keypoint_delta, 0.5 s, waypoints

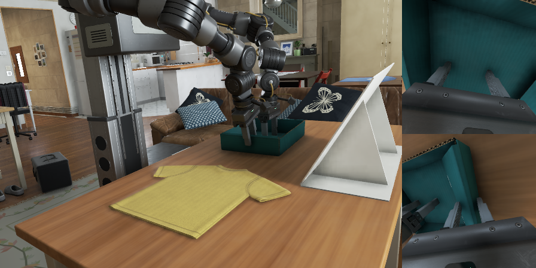R 145 290 1028, 15 96 23, -54 27 -79, 37. L 240 324 1170, 0 100 0, -57 0 -82, 80. Base. Camera 338, -2 24 97, 100 8 0

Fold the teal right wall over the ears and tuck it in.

R516516522468521451475495461 L500513501498500497503500504 B500500500
